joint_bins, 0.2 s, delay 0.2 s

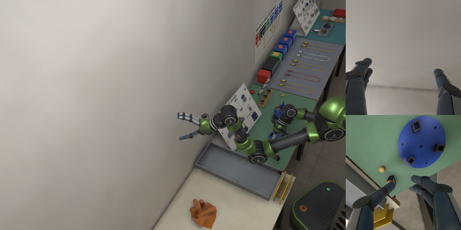R joints -44 15 96 29 -80 145, 407 183 917, -9 4 -100, -10 -99 -3, 34, tips 0 -26 145, 12 24 147, -12 26 147. L joints 57 58 107 -4 -107 -7, 452 812 1509, 55 83 12, -4 17 -98, 126, tips 0 75 145, 12 -74 147, -12 -74 146. Torso joints 659. Base. Camera -433 1137 2592, 66 -22 -72, -50 -84 -20

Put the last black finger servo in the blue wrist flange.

121 130 117 125 135 121 70 128 128 128 128 128 128 128 128 128 128 128 128 128 128 128 255 128 128 128 128 128 128 128 128 128 128 128 128 128
